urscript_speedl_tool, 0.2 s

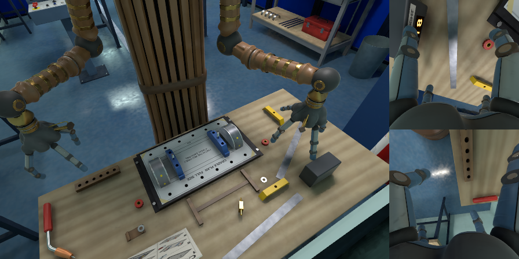R -575 662 465, 0 100 0, -45 0 -89, 149, tips 0 -84 179, 144 0 159, 0 85 179, -146 0 158. L 398 717 579, 0 100 2, -98 0 -21, 195, tips 0 111 178, 116 1 179, 0 -110 179, -145 0 158. Base. Camera 813, -5 75 66, 100 6 0

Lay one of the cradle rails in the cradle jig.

speedl(in_tool([0.000, 0.000, 0.000, 0.00, 0.00, 0.00]), a=5) # right
rq_move(60) # right
set_thumb([0.000, 0.000, 0.000]) # right
set_index([0.000, 0.000, 0.000]) # right
set_middle([0.000, 0.000, 0.000]) # right
set_ring([0.000, 0.000, 0.000]) # right
speedl(in_tool([0.000, 0.000, 0.000, 0.00, 0.00, 0.00]), a=5) # left
rq_move(20) # left
set_thumb([0.000, -0.045, 0.004]) # left
set_index([-0.011, 0.002, 0.016]) # left
set_middle([0.000, 0.044, 0.000]) # left
set_ring([0.000, 0.000, 0.000]) # left
set_base([0.000, 0.000, 0.00])
